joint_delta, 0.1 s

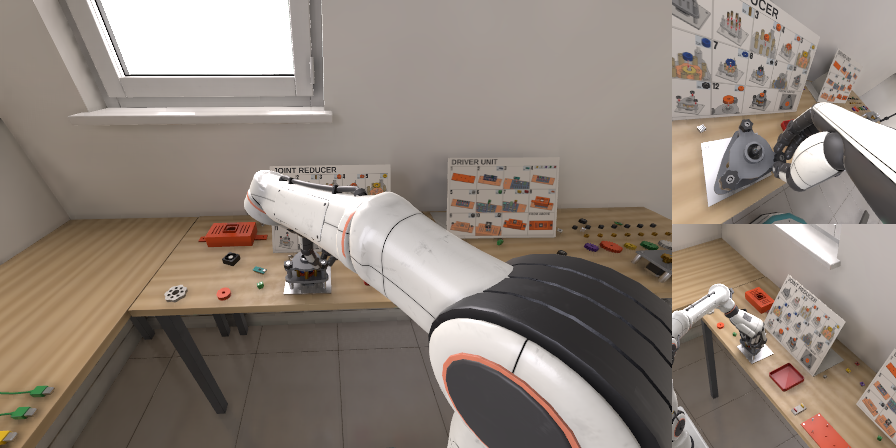R joints -33 2 103 -63 85 68, 554 166 113, 1 1 -100, 67 -74 0, 13, tips 21 51 176, 34 85 178, 8 86 178, -15 60 80, -31 59 72. Torso joints 280. Base. Camera 30 153 586, 83 -4 -56, -5 -100 0

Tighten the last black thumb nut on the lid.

R500503499503503496487t503527490i497487495m500485494r500500500l501500500 B500500500
